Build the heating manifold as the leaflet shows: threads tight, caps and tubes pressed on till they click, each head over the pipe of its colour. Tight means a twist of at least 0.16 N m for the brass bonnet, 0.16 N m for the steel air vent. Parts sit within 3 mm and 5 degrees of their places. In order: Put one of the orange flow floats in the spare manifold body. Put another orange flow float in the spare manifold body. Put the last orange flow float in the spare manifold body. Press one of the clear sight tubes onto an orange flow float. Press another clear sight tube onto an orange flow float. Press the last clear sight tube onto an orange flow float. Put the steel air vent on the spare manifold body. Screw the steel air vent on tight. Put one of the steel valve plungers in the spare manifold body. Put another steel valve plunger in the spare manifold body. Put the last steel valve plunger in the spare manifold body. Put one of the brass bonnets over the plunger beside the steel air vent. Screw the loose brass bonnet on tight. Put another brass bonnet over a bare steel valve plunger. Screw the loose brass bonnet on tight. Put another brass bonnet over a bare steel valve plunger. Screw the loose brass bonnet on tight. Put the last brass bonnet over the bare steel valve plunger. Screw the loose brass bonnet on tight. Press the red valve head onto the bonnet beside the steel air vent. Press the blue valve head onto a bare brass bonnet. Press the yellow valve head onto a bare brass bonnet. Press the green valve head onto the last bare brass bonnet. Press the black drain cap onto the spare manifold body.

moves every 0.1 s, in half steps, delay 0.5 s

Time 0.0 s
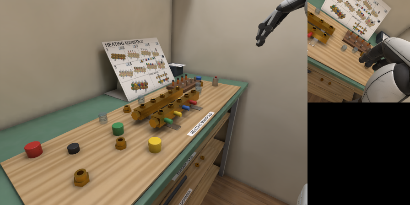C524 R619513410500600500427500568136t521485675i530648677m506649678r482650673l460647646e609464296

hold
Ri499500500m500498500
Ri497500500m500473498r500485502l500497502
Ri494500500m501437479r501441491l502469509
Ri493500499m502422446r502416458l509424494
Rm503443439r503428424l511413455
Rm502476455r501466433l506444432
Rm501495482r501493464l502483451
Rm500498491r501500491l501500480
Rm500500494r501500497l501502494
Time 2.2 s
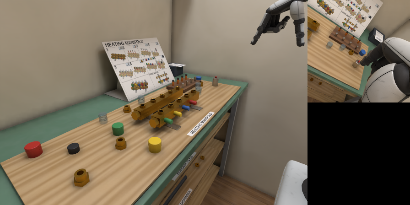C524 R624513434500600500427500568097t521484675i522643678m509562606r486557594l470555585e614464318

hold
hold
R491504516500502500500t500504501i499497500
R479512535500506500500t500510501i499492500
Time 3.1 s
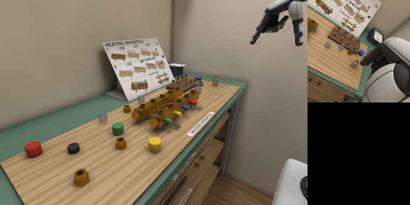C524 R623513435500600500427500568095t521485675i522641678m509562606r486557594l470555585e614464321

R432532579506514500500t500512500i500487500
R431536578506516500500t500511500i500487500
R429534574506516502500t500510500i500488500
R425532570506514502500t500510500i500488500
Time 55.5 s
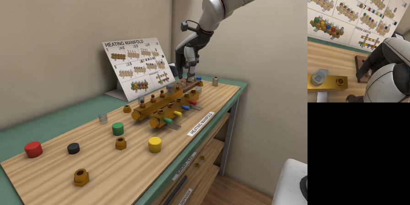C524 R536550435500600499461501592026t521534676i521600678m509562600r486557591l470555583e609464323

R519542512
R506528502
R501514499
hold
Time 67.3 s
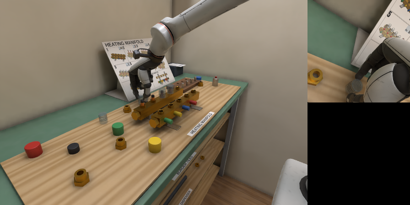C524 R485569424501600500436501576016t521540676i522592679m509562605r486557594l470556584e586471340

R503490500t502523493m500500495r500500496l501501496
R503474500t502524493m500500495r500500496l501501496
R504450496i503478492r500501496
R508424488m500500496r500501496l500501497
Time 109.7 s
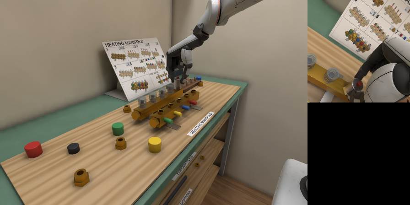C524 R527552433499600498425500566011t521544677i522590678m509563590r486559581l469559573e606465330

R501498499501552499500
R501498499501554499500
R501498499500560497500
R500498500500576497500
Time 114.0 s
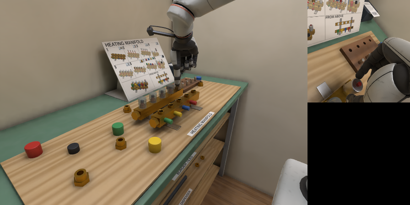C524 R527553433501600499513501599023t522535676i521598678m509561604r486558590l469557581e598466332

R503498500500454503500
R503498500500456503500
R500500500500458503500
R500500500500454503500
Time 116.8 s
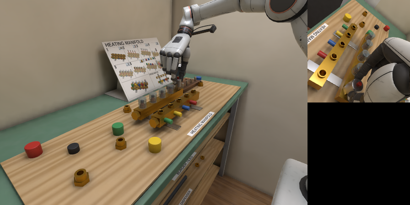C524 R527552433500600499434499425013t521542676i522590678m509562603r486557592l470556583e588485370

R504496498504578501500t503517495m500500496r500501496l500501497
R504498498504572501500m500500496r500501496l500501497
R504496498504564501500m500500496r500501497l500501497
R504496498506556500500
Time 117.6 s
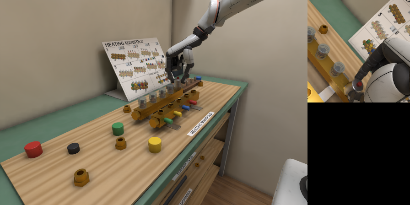C524 R527552433500600498406501535012t521543676i521590678m509563593r486558582l469558574e603467339

R503496497501544499500
R503496497503544497500
R504498498503546497500
R504498498501548499500
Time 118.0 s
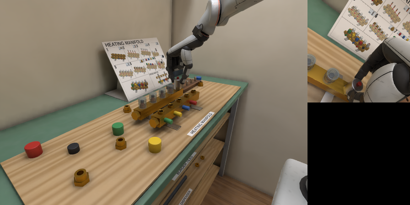C524 R527552433499600499426500568012t522543676i521590678m509563590r486560580l469559573e606465330

R503496497501552499500t499517496
R501496499500554497500
R501496499500558497500
R501496499500572497500
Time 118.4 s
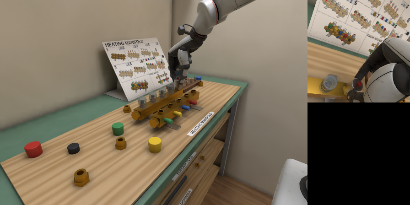C524 R527552433499600500453500588013t523543676i521590678m509564589r486561580l469559572e607464326

R501496499500586497500
R503496500500594497500
R503496500500594497500
R501496499500590497500
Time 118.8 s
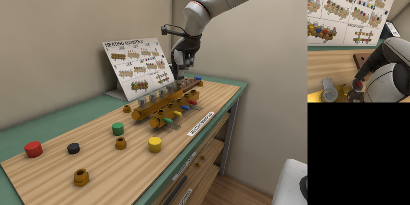C524 R527552433499600500492500600013t522543676i521590678m509564589r486561580l469559572e605465327

R501498499497592497500
R503498500497588497500
R503498500497582497500
R501498499496576499500
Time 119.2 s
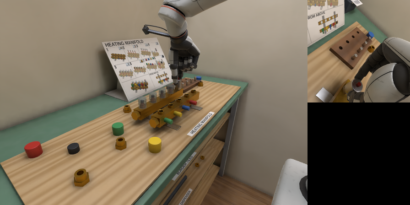C524 R527552433499600501554500584013t522542676i522589678m509564589r486561580l469559572e593468335

R503498500497566500500
R503498500497550500500
R501498499497528500500
hold
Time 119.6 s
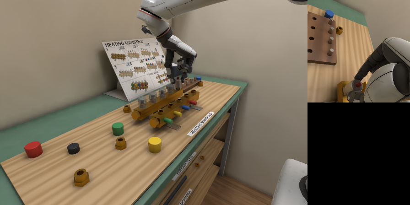C524 R527552433500600502595500531013t522542677i522589678m509564589r486561580l469559572e577477348

hold
hold
R503498497500506500500t501509498i502490498
R501498499500510500500t499500500i500500501
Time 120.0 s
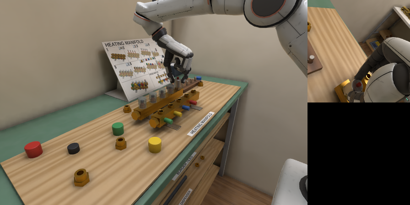C524 R527552433500600501599500487013t520542676i522589678m509564589r486561580l469559572e568488360

Rt500499500i500501500
R503500500499492501500t500498500i500501499
R504500498500470500500t500498500i499501499
R503498497500450500500t500498500i499502500
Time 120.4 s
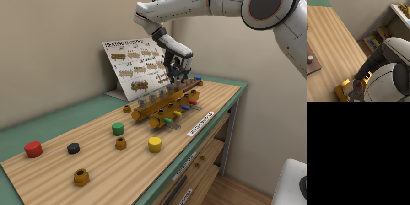C524 R527552433500600500599500485013t521542676i522589678m509564589r486561580l469559572e568489361

R501496499500436500500t500495500i499505500m500498506r500497504l500500503
R501496499500426500500t501495500i500505500m500499506r500496505l500499505
R501496499501420501500t501498500m500498511r500497509l501496506
R501496499503414503500m499500507r500500506l501497507
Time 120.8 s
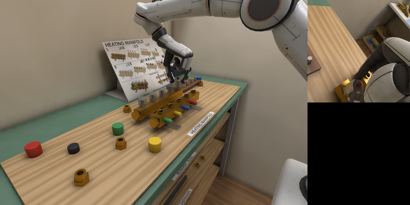C524 R527552433500600500599500487017t520540677i522591678m509564589r486561580l469559572e568490361

R501494499503410503500m499501506r500500504l500500504
R503494497501408501500m500500503r500500503l500501504
R503496497503408503500m500500503r500500503l501500503
R501498499502406504500m500500503r500500503l501500502
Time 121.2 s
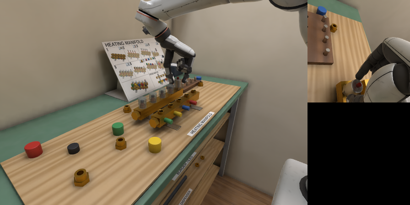C524 R527552433501600499593500536023t521535677i521597678m509563594r486558584l469558576e574480351

R501496499502410504500m500500503r500500503l501499501
R503496497503424503500m500500503l500499501
R503496497503436503500
R501496499502442504500
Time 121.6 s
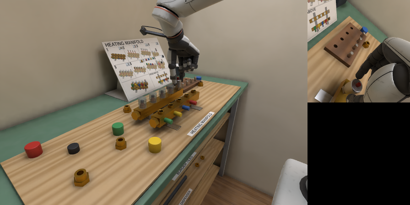C524 R527552433501600499549500587023t521536677i521598678m509562601r486557590l469557582e589469338

R503496500502448504500
R504496501502454504500l501500500
R501498501500456503500
R501500501500456503500
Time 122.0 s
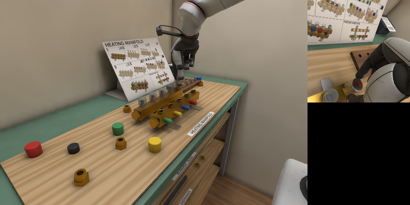C524 R527553433502600499489501599023t521536677i521598678m509562605r486557593l470555584e603465328

R501500501500454503500
R503498500499454501500
R503498500499456501500
R503498500499456504500
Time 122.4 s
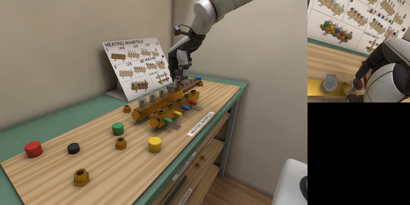C524 R527552433501600500452500588023t521536677i521598678m509562605r486557594l470555585e607464326

R501498501497450503500
R501498501499442501500
R501500501499438501500
R501500501499442501500
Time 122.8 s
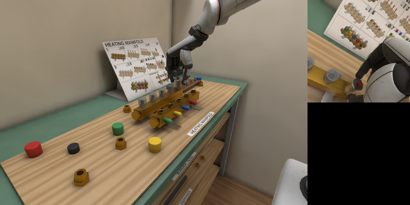C524 R527552433501600500425501566023t521536677i521598678m509562605r486557594l470555585e606465328

R500500500499446501500
R501500499497460500500t500506500i500494500
R503498500497476500500t500512500i500488500
R500498500497488500500t500501500i500497500
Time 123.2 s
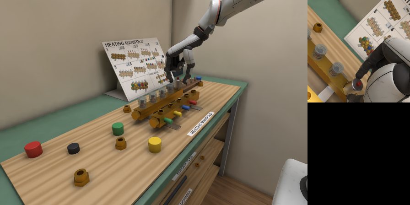C524 R527552433501600501405500532023t521536677i521598678m509562605r486557594l470555585e604466335

R501498499497494500500t501506498i501494498m500500499r500500499l500500499
R501500499t501513496i502487496m500500496r500500496l500500497
Rt502522493i503479493l501501496
R501498499500500500500m500500495r500500496l501501496
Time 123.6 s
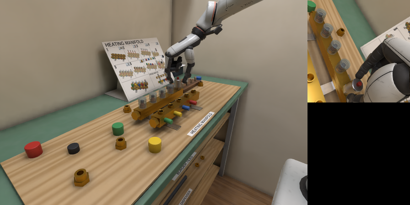C524 R527552433500600501400500497018t521539677i522595678m509562605r486557594l470555585e601469345

Rt501521494i503479493m500500495r500500496l501501496
Rr500500496
Rm500500496r500501496l501501497
Rt502520494m500500496r499501496l500501497
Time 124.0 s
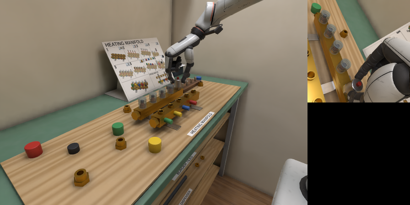C524 R527552433500600500400500493012t522543676i522591678m509562603r486557591l470555583e600470348

hold
R499498499m500500496r499501496l500501497
Rm500500496l500501497
hold
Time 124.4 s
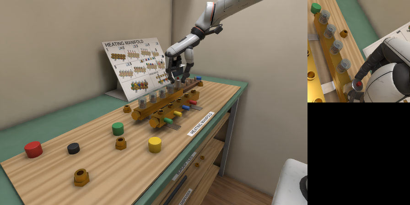C524 R527552433500600500400500493011t521544676i522590677m509562598r486557586l470557578e600470348

Ri503480494m500501497r500502498l500501498
R501498499500504500500
R501498499500520500500
R500498497500540500500
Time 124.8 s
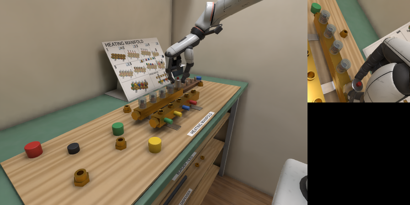C524 R527552433500600500400500493012t522543676i522590677m510562593r486558582l469558574e600470348

R501498499501556501500
R501498499501564501500
R501498499503562500500
R503498497503554500500
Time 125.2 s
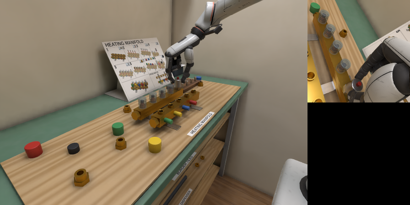C524 R527552433500600500400500496012t521543676i522590677m510563589r486560580l469559572e600470348

R503498497503550500500
R501498499503550500500
R501498499501546499500
R501498499501544499500
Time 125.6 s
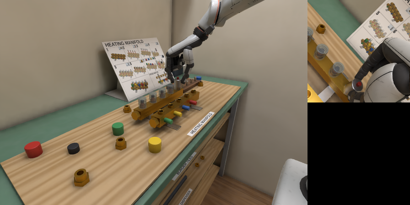C524 R527552433500600499408500538012t521543676i522590677m510563589r486560580l469559572e603466338

R501498499501546499500
R501498499501544499500
R501498499503542497500
R501496499503542497500
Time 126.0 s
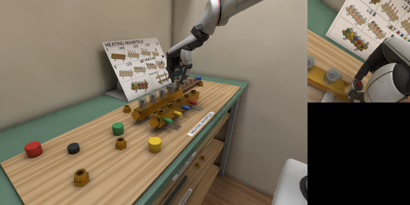C524 R527552433499600499429500570012t521544676i522590678m510563589r486560580l469559572e606465329

R503496500501540499500
R501498501501540499500
R500498500500538497500
R501498499500538497500
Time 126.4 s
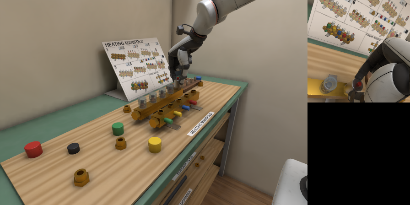C524 R527552433499600499456500590012t521544676i522590678m510563589r486560580l469559572e607464326

R503498500501538499500
R503496500501540499500
R503496500499540499500
R503496500499538499500t507521494r500501499
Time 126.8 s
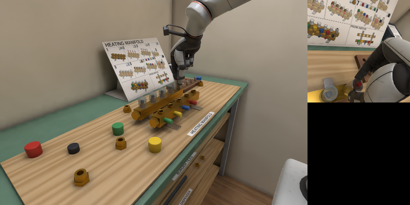C524 R527552433499600500485500599012t520544676i522590678m510563589r486560580l469559572e605464326

R503496500500538497500
R503496500500538497500
R503496500499540499500
R503496497499536499500
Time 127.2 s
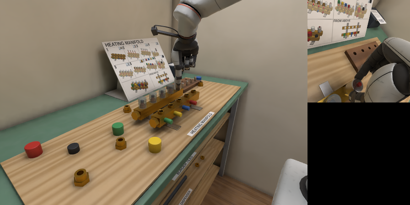C524 R526552433499600501514499599012t518544676i522590678m510563589r486560580l469559572e601465329

R503496497499524499500t510522494
R501498499499516499500
R500498500499514499500
R500496500499514499500
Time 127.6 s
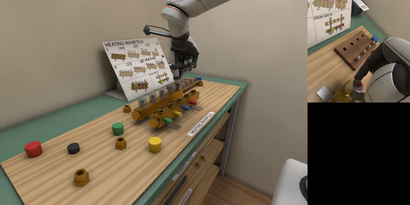C524 R527552433499600501542499591012t517543676i522590678m510563589r486561579l469559572e595467333

R501498499500498500500t512521494i502482494
hold
hold
hold
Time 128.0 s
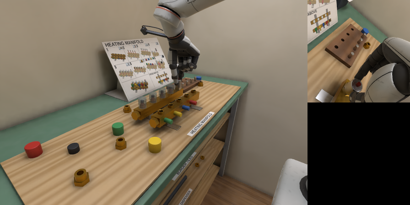C524 R527552433500600501557500582011t516544676i522589677m510563589r486561579l469559572e590469337

Rt512522494m499501500
hold
R500498500
Rt510516496i502486496
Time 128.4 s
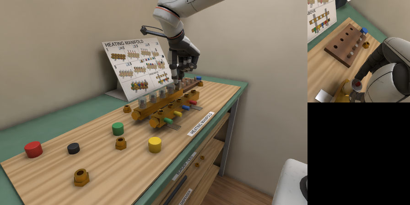C524 R527552433500600501557499582012t517543676i522589677m510563589r486561579l469559572e590469337

Rt503505499i500495499
Rt500499500i500501500
Rt500499500i500501500
Rt501498500i500502500
Rt501498500i500502500
Rt502493500i500506500m500499502r500499502l500499502
Rt503492500i500508500m500501505
Ri500506500m500499507r500497509l500499506
Rt502497500m500500508r500498506l502496506
Rm500500506l501498508
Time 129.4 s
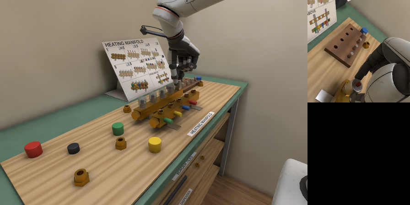C524 R527552433500600501557499582015t517541676i522592678m509564589r486561579l469559572e590469337

R501490499t501500500m500497507r500498505
R501480499m500498506l500501504
R503468503m500499505
R508458509499498501500t501502500i500498500m500501503r500501503l501499502
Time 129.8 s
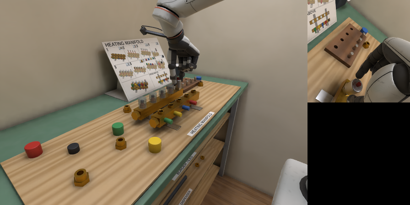C524 R527552433500600501557499582027t520534676i522600678m509564594r486559583l468558574e590469337

R522452533499486501500t501507500i500493500
R536454556500472500500t501501500i500499500
R545468575500466500500t501507499i501493499m500500498r500501499l500500498
R550484585500464500500t500501500i500497500m500500501r500500501l501500500
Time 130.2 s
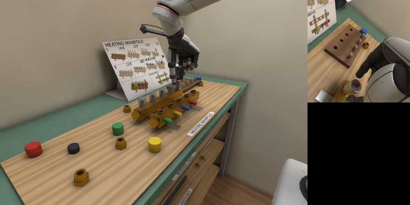C524 R527550433500600501557499582026t521533676i522600678m509561602r486556590l469556582e590469337

R553494588501464501500t500502501m500500501l500500501
R553494588503464503500t500501501i499498501
R553494588503464503500t499503500i499497500
R553496588504466501500t500505499i500495499m500500499r499500499l500500499
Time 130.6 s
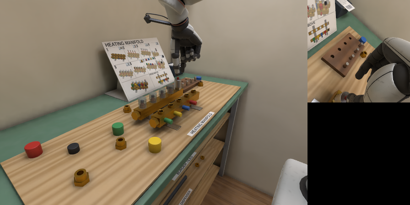C524 R531541440500600500548500588020t522537676i522596678m509562605r486557593l470555584e593468337

R553502588504466501500t501514497i502486496m500500496r499500496l501501497
R553512585503464503500t500501500i500498500m499500500r499500500l501500500
R553522585503464503500t500505499i500495499m500500498r500500498l501500499
R549532581503466503500t499493502i498507502m500500503r500500502l500500502
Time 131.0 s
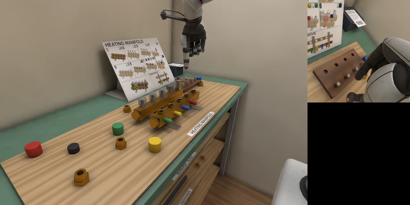C524 R541539459500600498522502598017t522539677i522594678m509562605r486557594l470555585e597468341

R536550564503472503500i499505501l500500501
R524564548504482504500
R513556525504490501500
R507534507
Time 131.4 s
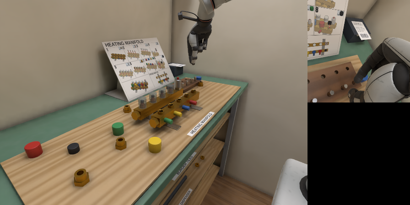C524 R552540478501600498495502600002t522549675i523583676m509562603r486557592l470556583e599471351

R501514499
hold
R500500497501502501500
R500498497
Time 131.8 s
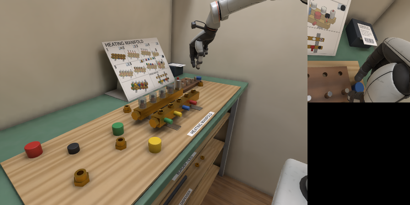C524 R560550493500600498474502596012t521543677i522590678m509562606r486557594l469555585e601478364

hold
hold
hold
R501518499
